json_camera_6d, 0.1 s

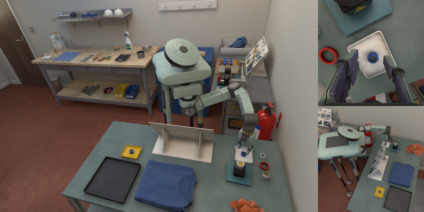R 547 272 1288, 11 80 59, -71 -36 61, 50. Base. Camera 1977, -11 -80 -59
{"arm": {"position": [0.547, 0.272, 1.288], "rotation": [-0.700, 0.481, -0.528, -0.706, -0.355, 0.612], "gripper": 0.050}, "base": [0.000, 0.000, 0.000]}

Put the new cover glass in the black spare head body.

{"arm": {"position": [0.563, 0.283, 1.322], "rotation": [-0.700, 0.482, -0.527, -0.706, -0.357, 0.612], "gripper": 0.050}, "base": [0.000, 0.000, 0.000]}
